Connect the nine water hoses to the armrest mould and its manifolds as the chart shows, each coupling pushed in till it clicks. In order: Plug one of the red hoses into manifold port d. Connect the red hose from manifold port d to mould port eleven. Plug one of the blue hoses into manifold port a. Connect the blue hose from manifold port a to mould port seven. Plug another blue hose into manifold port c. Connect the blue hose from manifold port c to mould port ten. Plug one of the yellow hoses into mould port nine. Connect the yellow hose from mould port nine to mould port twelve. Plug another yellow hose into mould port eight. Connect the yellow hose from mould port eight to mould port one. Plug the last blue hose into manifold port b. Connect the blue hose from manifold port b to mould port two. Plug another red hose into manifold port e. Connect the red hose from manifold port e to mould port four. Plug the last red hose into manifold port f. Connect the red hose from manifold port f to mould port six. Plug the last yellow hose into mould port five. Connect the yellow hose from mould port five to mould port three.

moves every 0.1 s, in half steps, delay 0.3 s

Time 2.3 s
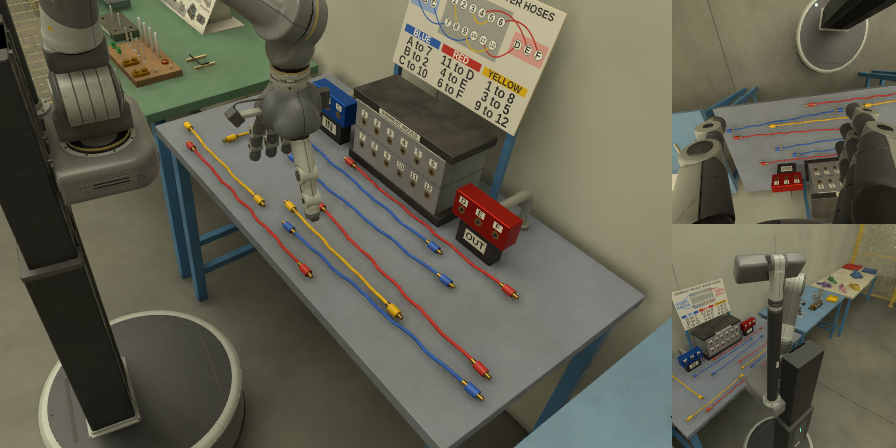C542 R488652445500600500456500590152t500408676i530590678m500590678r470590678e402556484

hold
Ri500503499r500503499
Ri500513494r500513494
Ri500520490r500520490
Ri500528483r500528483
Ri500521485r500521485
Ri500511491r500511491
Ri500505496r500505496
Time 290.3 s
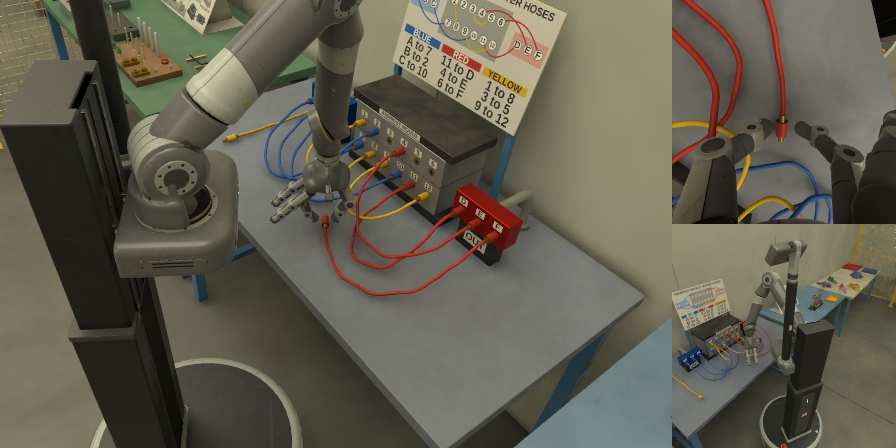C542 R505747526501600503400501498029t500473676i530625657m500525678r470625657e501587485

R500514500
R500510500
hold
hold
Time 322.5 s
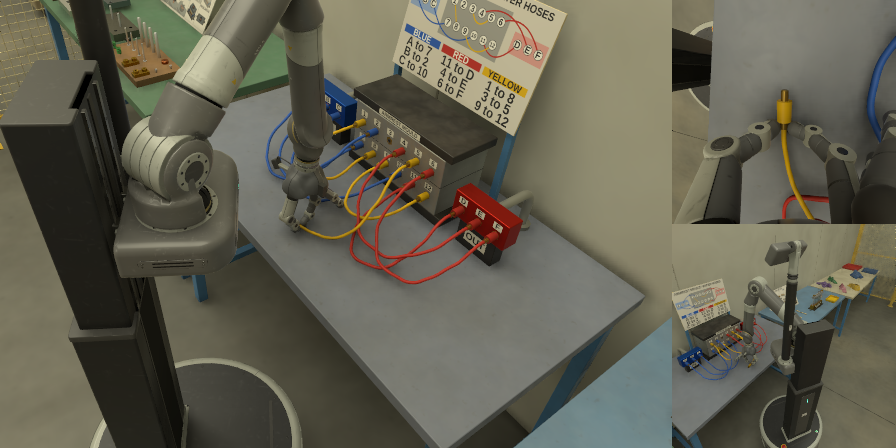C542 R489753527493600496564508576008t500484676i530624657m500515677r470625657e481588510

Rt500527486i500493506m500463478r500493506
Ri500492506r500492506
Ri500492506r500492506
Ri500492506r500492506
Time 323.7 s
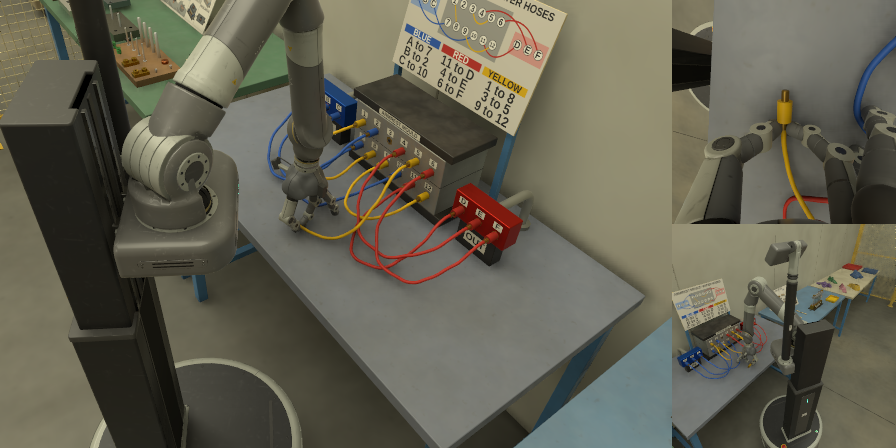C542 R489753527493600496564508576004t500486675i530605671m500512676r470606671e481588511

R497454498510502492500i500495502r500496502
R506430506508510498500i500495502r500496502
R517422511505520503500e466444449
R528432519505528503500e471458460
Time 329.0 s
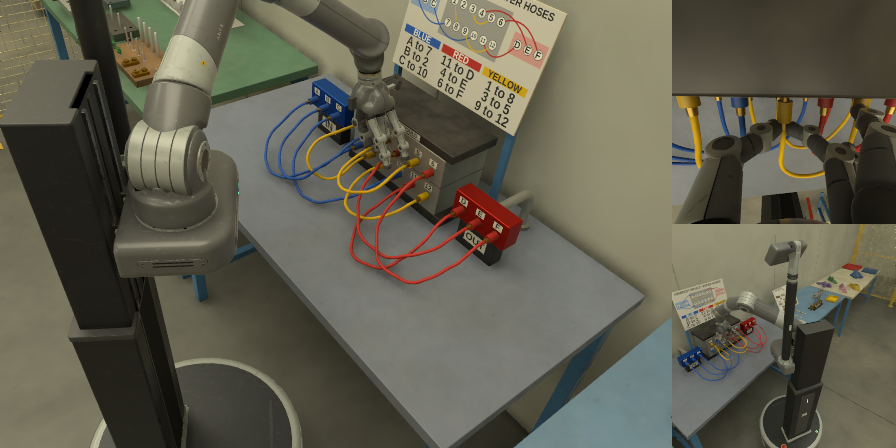C542 R535718568512599492558486420004t500486675i530595676m500512676r470596676e452599532

R508500505500502500500
R509498504502502497500
R509498504502502497500
R511498505503502495500
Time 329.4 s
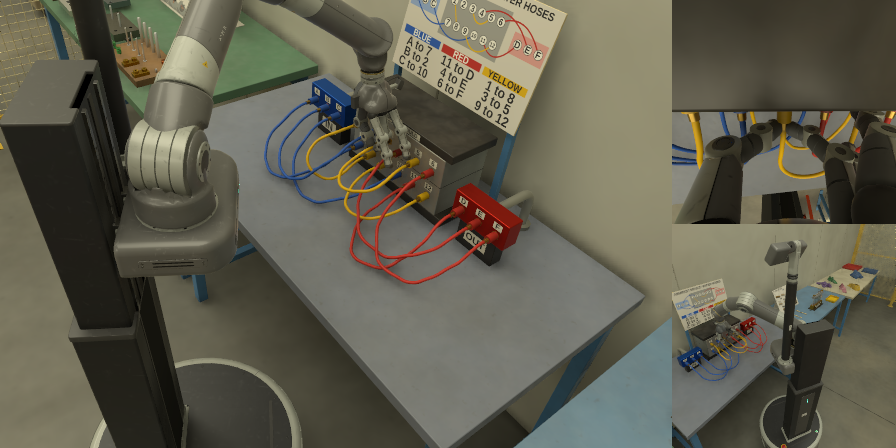C542 R536718570511599491558486420004t500486675i530595676m500512676r470596676e454601533

R513498506503502495500
R514498507503502495500
R514498507
R516496508
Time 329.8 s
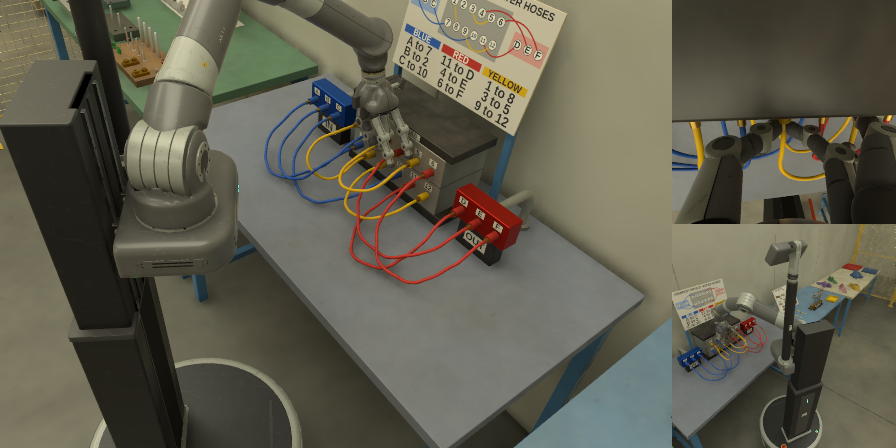C542 R538718570513599493556486419004t500486675i530595676m500512676r470596676e454601533

R520496510
R523496513
R525498514
R523498513
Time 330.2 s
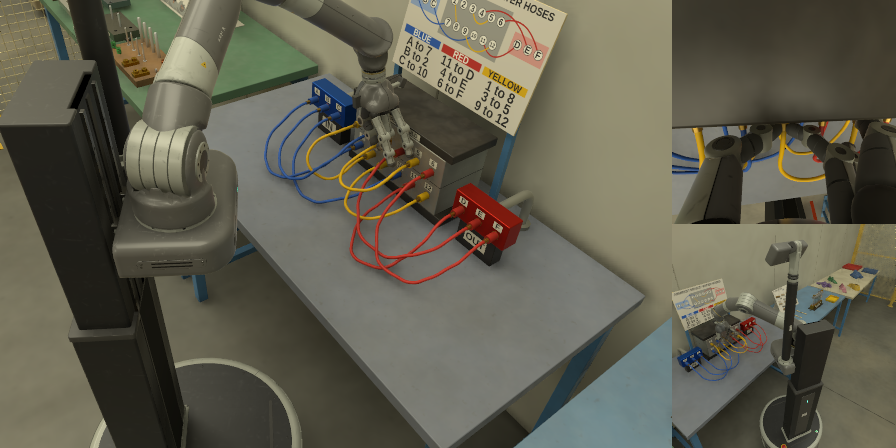C542 R538718571514599493556486418004t500486675i530595676m500512676r470596676e454602533

R526498515
R503504502500500500500
hold
hold
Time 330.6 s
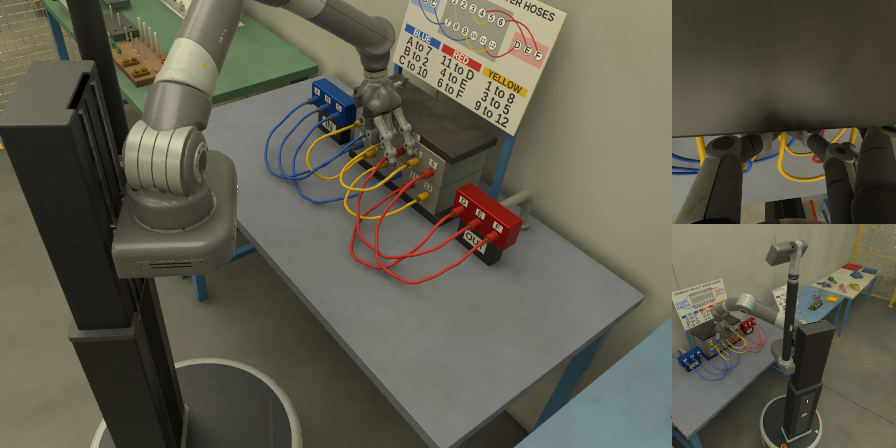C542 R539718572513599493556486418004t500486675i530595676m500512676r470596676e456603534

hold
hold
hold
R504500501
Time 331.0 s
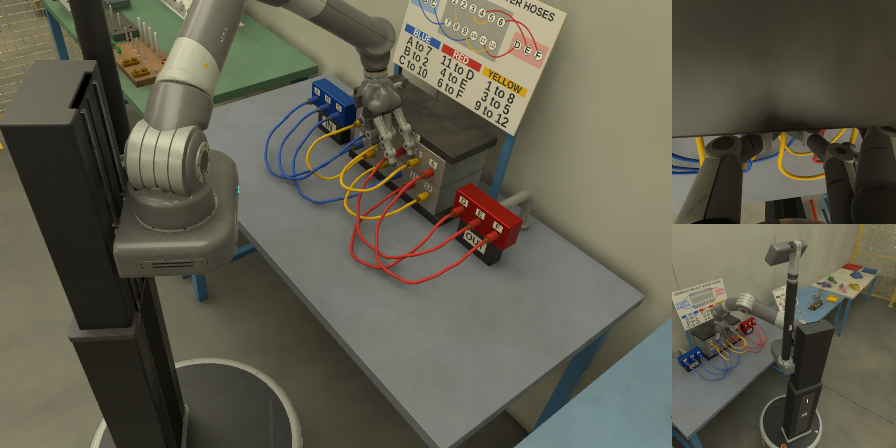C542 R539718572513599492556486418004t500486675i530595676m500512676r470596676e455602533

R501500498
hold
R501502498
hold
hold
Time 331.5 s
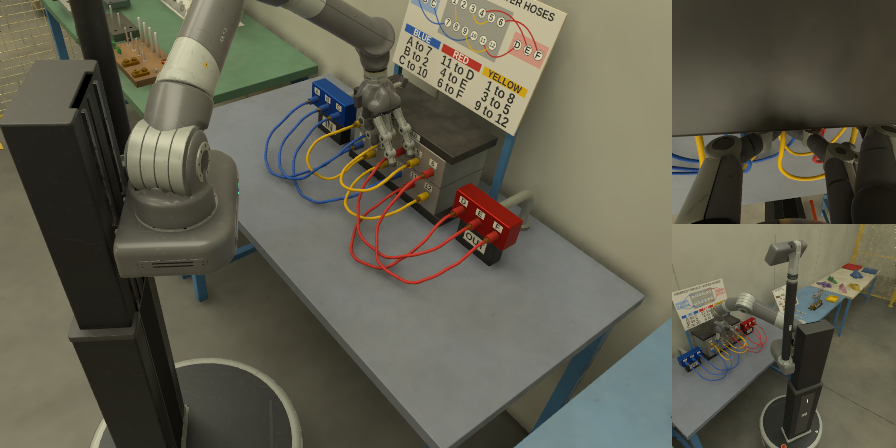C542 R539718571513599493556486418003t500486675i530595676m500512676r470596676e455602533

R499500497t500520490i500502499m500470483r500502499
R499498497t500497499i500513493m500496497r500513492
Rt500469502i500525484m500529503r500519489
R497496498t500461501i500521487m500541502r500524484
R493488496t500463501i500514490m500540502r500517488
R488478492t500479499i500508494m500521499r500510492
R475458486501500503500t500483499i500506495
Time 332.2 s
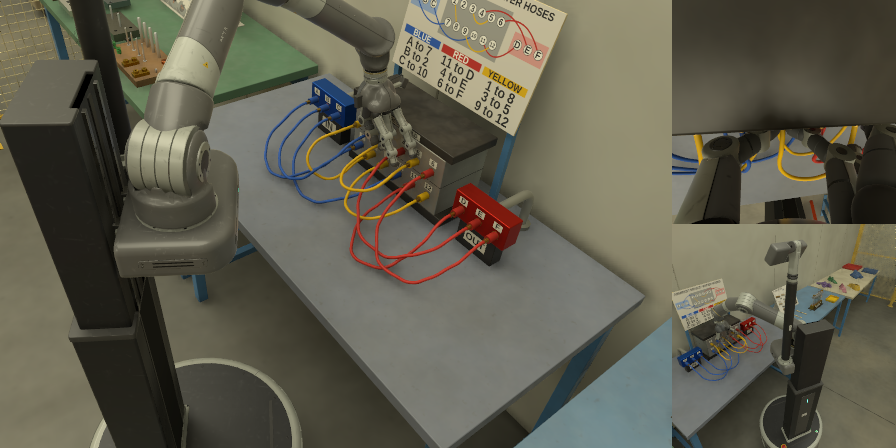C542 R539718571513599493556486418029t500472676i530612666m500524677r470611668e454601533

R462436478501500506500t500485499m500504500
R451428466503500507500m500500501
R444430454505500508500t500499500m500499500
R442434450503500509500t500504501
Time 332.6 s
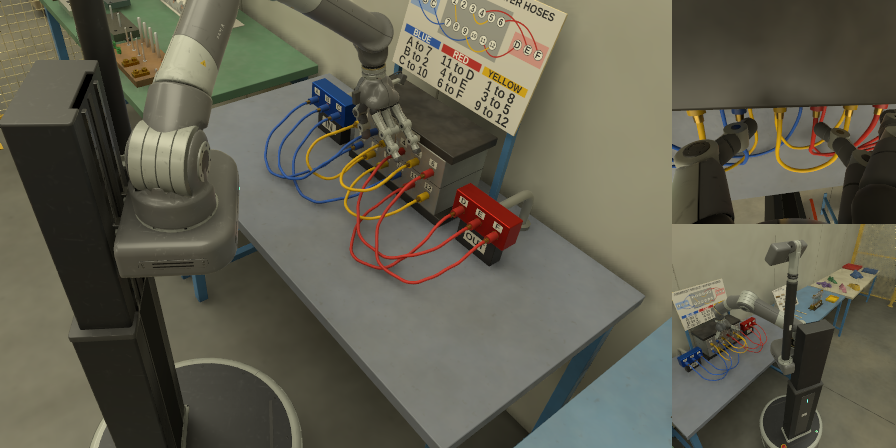C542 R535711568512599493556487418085t500446676i530623658m500553678r470624658e450593528

R442436450502500508500
R440438449502500508500
R438436448503500509500
R440438449502500511500t500501500
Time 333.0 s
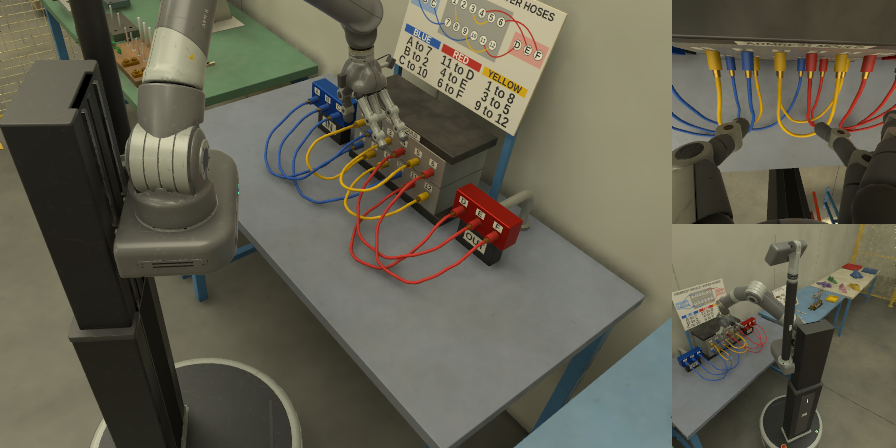C542 R523696559507600497556493418087t500443676i530624657m500553678r470625657e443577514

R442440453
R450450460499500504500
R459460468499500504500
R472472477
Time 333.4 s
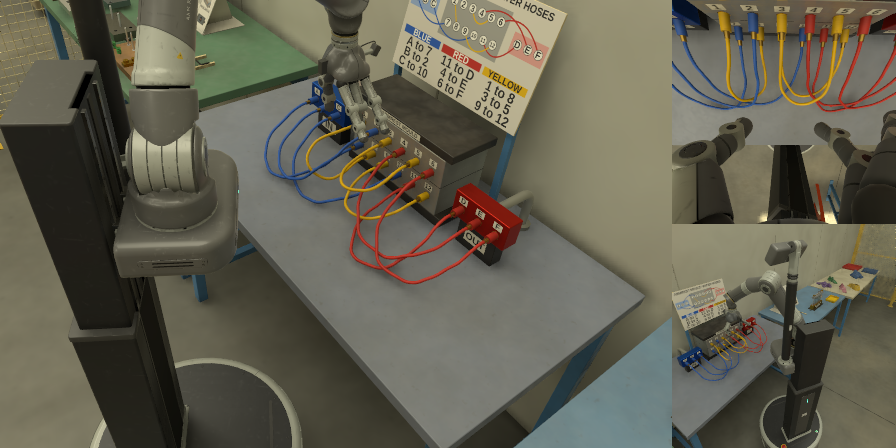C542 R510682548502600500556499417085t500445676i530625657m500553678r470625657e437564496

R484484487e507488467
R493492493
hold
R500500500
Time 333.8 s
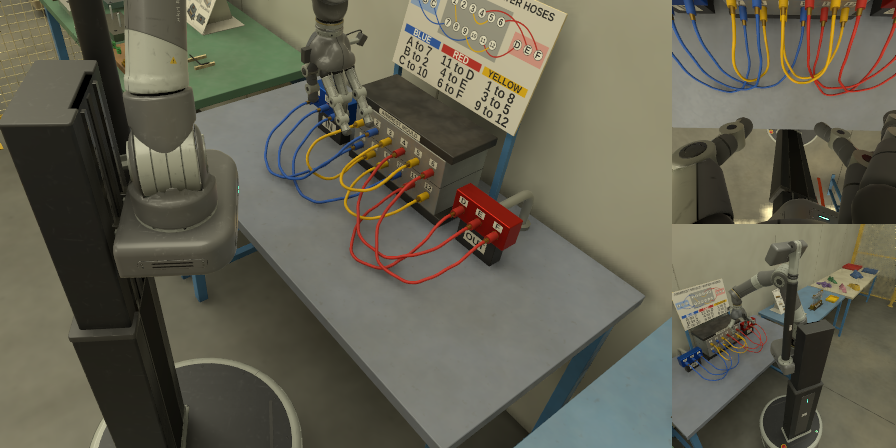C542 R502674542500600501556501417085t500445676i530625657m500553678r470625657e436559483

hold
hold
hold
hold
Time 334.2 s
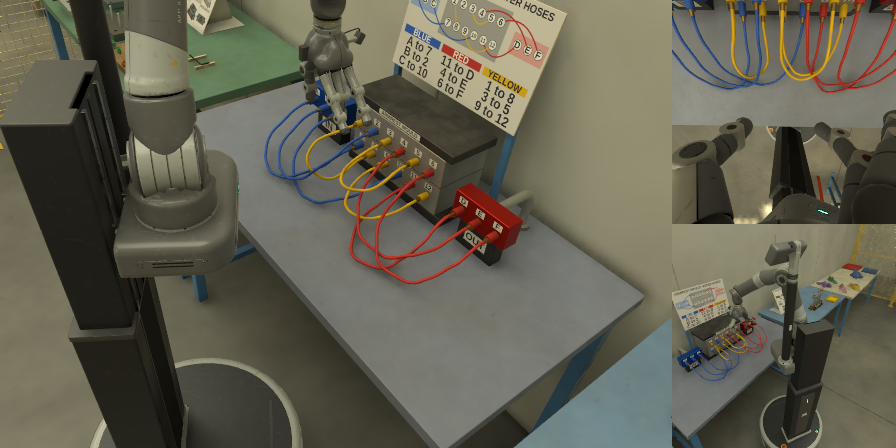C542 R501674541500600500556500417085t500445676i530625657m500553678r470625657e437558483

hold
hold
hold
hold
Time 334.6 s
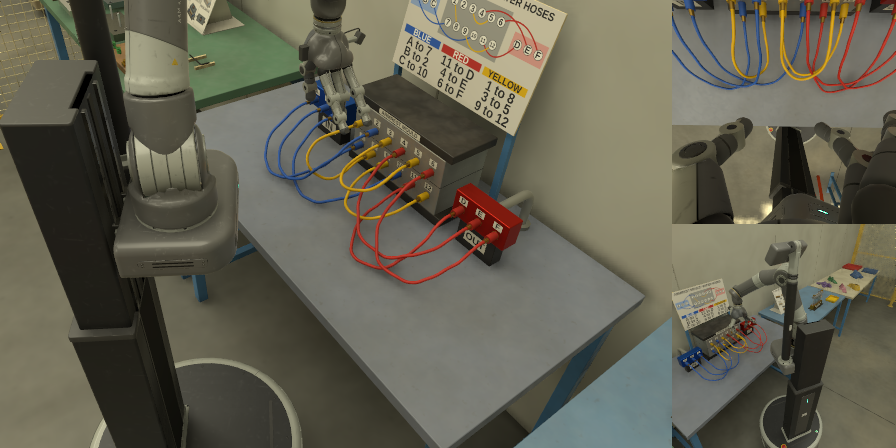C542 R501674541500600500557500417085t500445676i530625657m500553678r470625657e437558483

hold
hold
hold
hold
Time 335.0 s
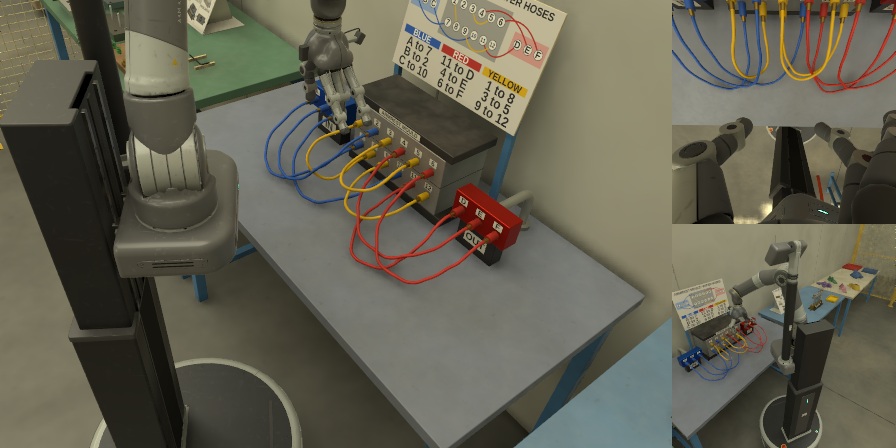C542 R501674541500600500557500418085t500445676i530625657m500553678r470625657e437558483

done
